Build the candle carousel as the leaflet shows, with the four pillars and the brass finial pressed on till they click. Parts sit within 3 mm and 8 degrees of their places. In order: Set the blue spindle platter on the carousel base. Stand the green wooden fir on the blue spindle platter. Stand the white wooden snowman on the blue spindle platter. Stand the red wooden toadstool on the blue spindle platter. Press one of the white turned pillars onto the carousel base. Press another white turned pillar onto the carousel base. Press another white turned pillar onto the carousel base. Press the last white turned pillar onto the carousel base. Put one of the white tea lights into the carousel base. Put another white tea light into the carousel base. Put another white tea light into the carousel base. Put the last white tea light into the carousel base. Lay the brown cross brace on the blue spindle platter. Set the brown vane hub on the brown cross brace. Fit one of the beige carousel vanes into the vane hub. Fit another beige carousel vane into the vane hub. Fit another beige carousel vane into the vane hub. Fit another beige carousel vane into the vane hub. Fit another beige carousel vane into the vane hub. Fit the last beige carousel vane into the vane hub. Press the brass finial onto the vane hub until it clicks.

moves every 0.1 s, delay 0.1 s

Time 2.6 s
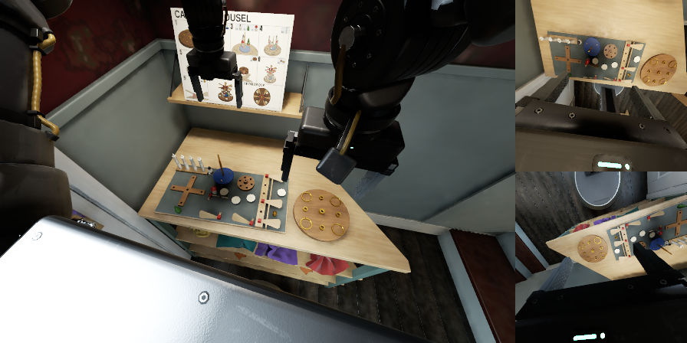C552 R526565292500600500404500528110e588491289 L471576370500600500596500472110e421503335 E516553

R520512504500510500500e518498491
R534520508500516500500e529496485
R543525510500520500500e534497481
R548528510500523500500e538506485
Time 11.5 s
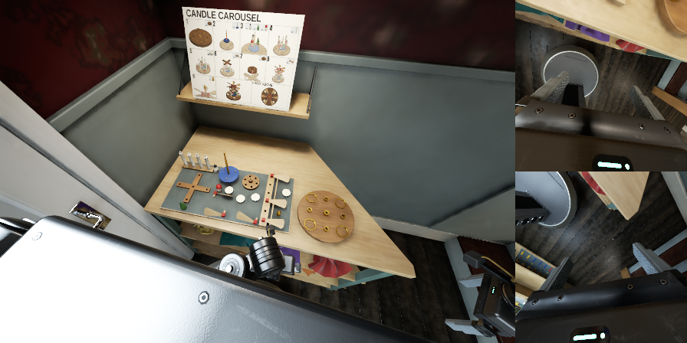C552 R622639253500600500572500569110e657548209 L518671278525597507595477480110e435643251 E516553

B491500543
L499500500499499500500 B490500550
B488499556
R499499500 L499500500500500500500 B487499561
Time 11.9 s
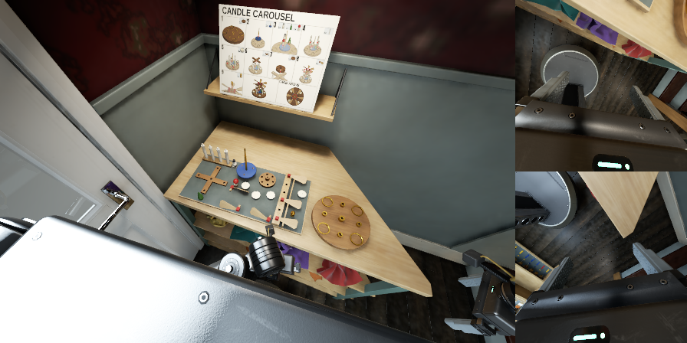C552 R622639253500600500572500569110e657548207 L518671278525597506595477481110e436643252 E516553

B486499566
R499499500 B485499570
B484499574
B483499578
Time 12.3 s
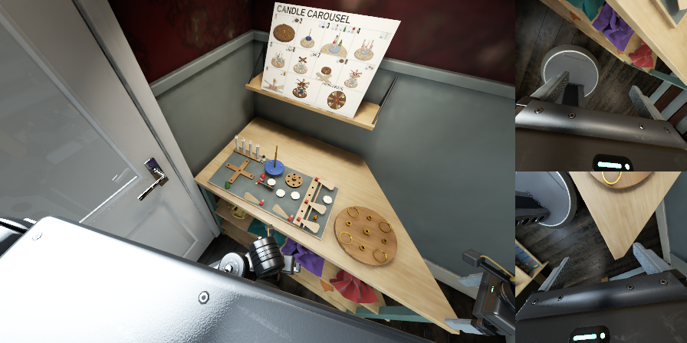C552 R622638253500600500572500570110e657548210 L518671278525597507595477480110e435643250 E516553

R500500500 B483499581
B482499584
B482498585
B481498588
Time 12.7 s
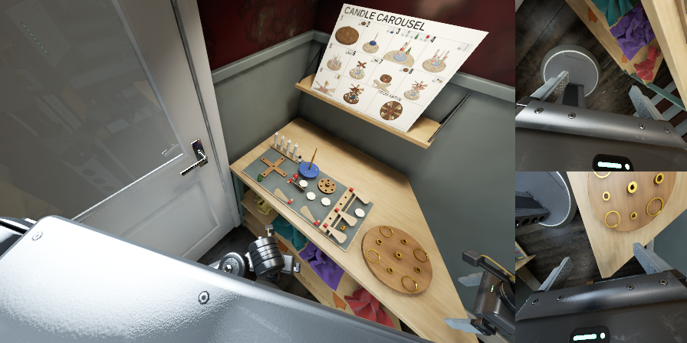C552 R622639253500600500572500569110e657548210 L518671278525597507595477480110e435643250 E516553

B481498588
B481498585
B482498586
B482498584
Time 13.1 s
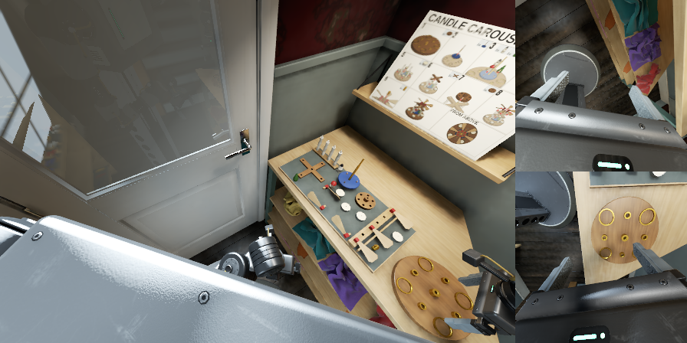C552 R622639253500600500572500569110e657548210 L518671278525597507595477480110e435643250 E516553

B483498582
B483498578
B484498576
B484499571
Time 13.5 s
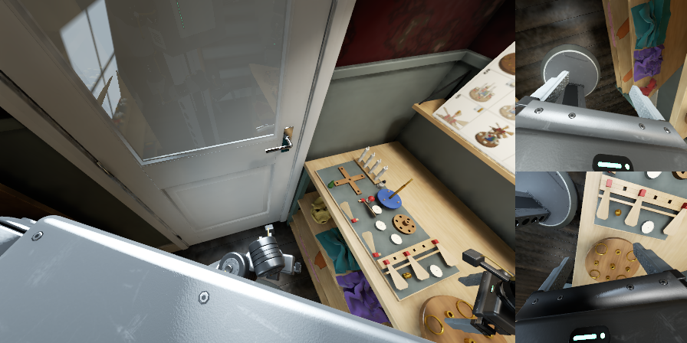C552 R622639253500600500572500570110e657548210 L518671278525597507595477480110e435643250 E516553

B485499567
B487499563
B488499559
R500500500 B489499553
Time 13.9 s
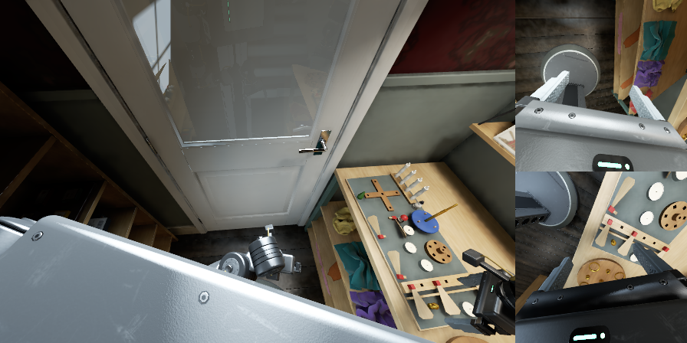C552 R622638254500600500572500569110e657548210 L518671278525597507595477480110e435643250 E516553

B490499546
B492499539
B493499532
L501500500 B495499526
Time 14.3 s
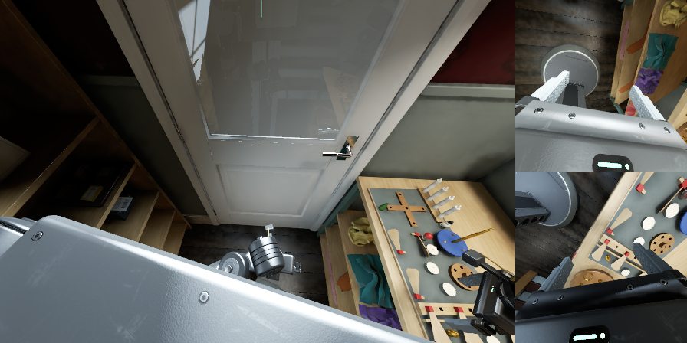C552 R622638253500600500572500569110e658548210 L518671278525597507595477480110e435643250 E516553

L501500500 B496499519
R500500499 B498499511
B501499504
B508499501
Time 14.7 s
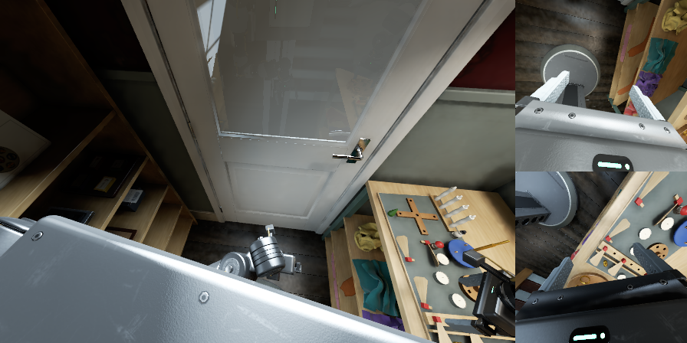C552 R622638253500600500572500569110e657548209 L518671278525597507595477480110e435643250 E516553

B518499501
B529499503
R502501504499500500500 B539500506
B548500507
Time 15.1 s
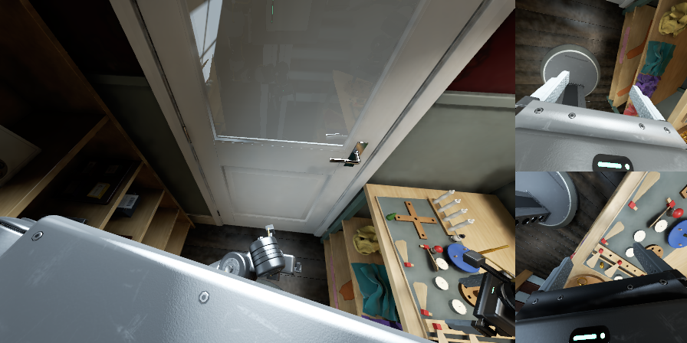C552 R622638253500600500572500569110e657548210 L518671279525597507595477480110e435643251 E516553

B557500506
B563501505
B567501506
R500501502 B569501504
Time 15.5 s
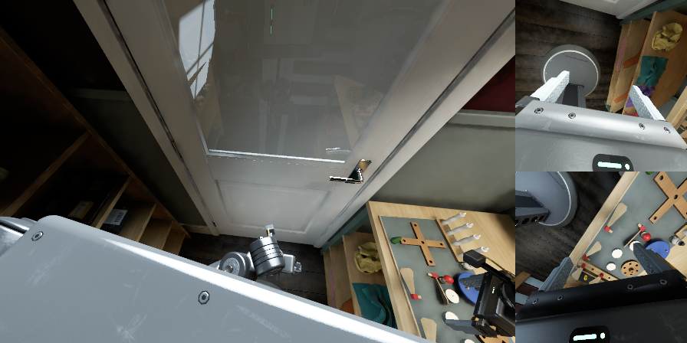C552 R623638253500600500572500570110e657548210 L518671279525597507595477480110e435643251 E516553

B569501502
B567501502
B564501501
B558501501
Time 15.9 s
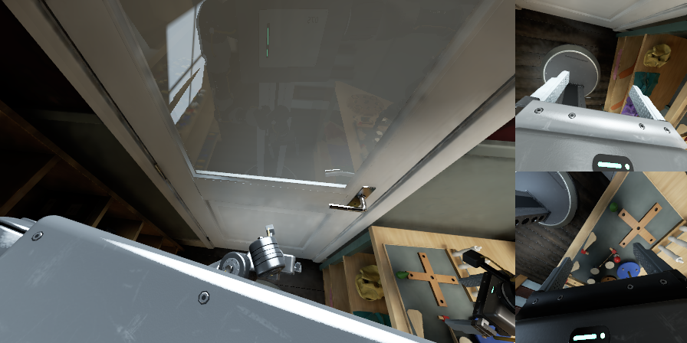C552 R622639253500600500572500569110e656548206 L518671278525597506595477480110e434643247 E516553

B550501500
B541501499
B531501499
B520501499
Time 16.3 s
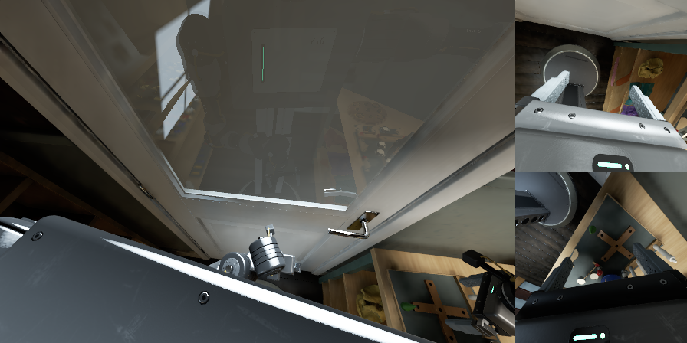C552 R622639253500600499572500570110e657548209 L518671278525597506595477481110e435643249 E516553

B508501497
B501501490
B499501477
R500499497 L500499498 B500501462
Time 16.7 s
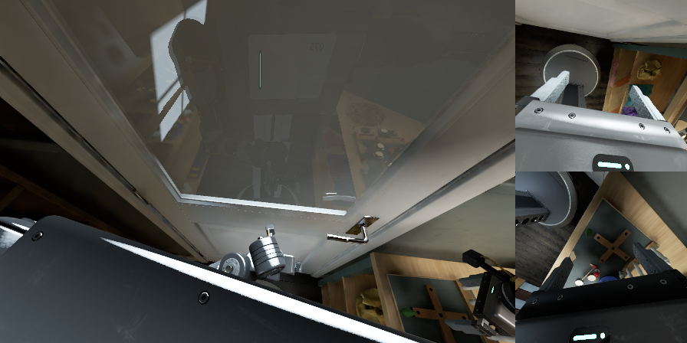C552 R623638253500600500572500569110e658548210 L518671278525597506595477480110e435643250 E516553

B500501449
B500501438
L501500500 B500501430
R500500498 B500501427
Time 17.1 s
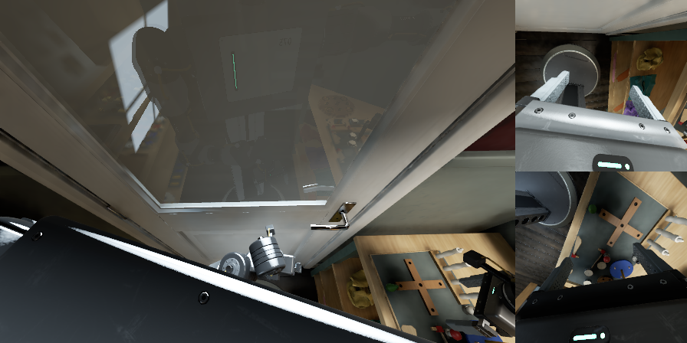C552 R622639252500600500572500570110e657548213 L518671278525597506595477480110e434643248 E516553

L500500499500501500500 B500501428
B500501429
B500501438
B500501447
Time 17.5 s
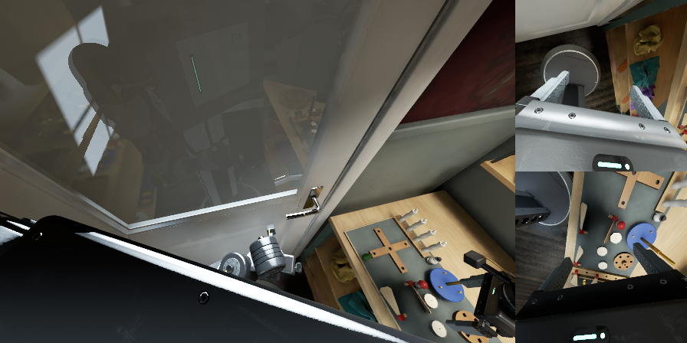C552 R623639253500600500572500569110e657548213 L518671278525597506595477480110e435643249 E516553

B500501461
R499499501 B500501476
hold
R499499502 L498500501500499500500
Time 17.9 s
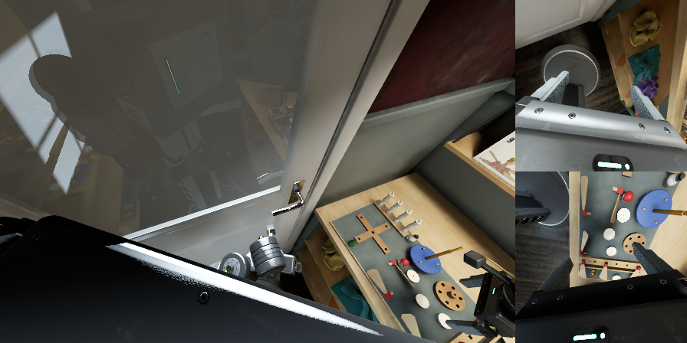C552 R622639253500600500572500570110e657548210 L518671278525597506595477480110e435643251 E516553

R499500502
hold
hold
hold
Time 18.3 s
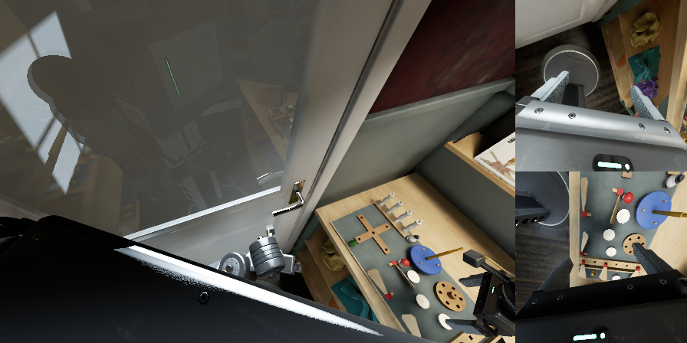C552 R623639253500600500572500569110e657548209 L518671278525597507595477480110e435643250 E516553

B500500500 E496500
E478497
E448494
E413489
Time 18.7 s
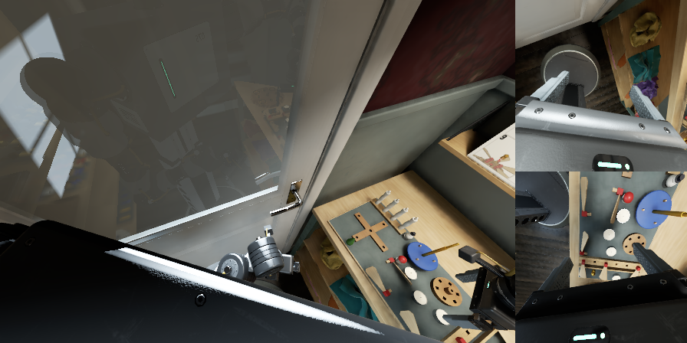C552 R620639262500600500566500575110e659548221 L514671279524597508596477488110e434644245 E512553

E384486
E367484
E364484
E375485
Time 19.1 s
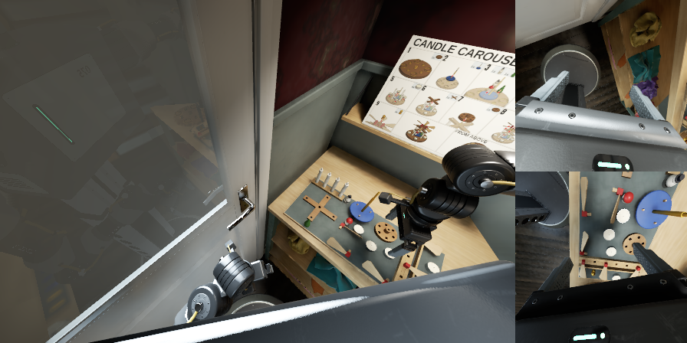C548 R589640317500600500521500598110e642549301 L488672280517597519590477537110e435645210 E482549

E402488
E438492
hold
hold
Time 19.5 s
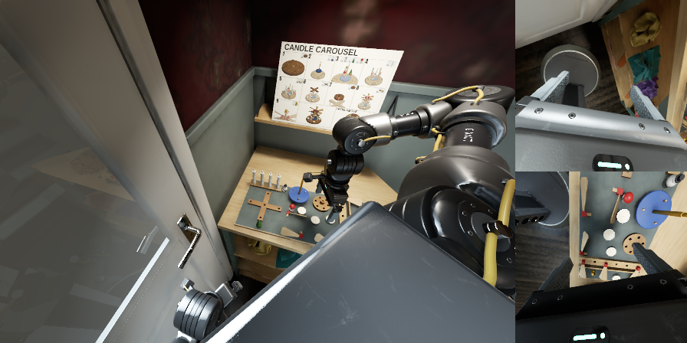C546 R555641342500600500487500599110e610550344 L472673273509597524572477565110e445646189 E463547

hold
hold
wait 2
R497497509500505500500
R494494519500512500460
